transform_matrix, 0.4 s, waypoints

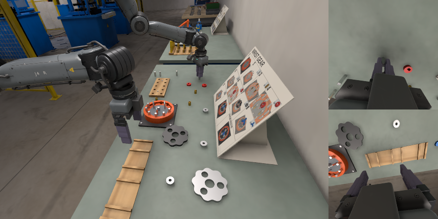R 270 -255 157, 0 0 -100, 0 -100 0, 94. L 475 395 35, 0 0 -100, 55 -83 0, 11. Base. Camera 465 -614 506, -19 78 -59, 98 18 -7
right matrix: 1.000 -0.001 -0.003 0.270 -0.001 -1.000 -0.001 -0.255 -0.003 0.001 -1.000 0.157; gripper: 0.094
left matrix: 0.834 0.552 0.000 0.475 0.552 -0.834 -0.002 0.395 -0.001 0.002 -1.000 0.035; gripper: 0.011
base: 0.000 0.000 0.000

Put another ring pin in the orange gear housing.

left matrix: 0.834 0.552 0.000 0.473 0.552 -0.834 -0.002 0.386 -0.001 0.002 -1.000 0.044; gripper: 0.000
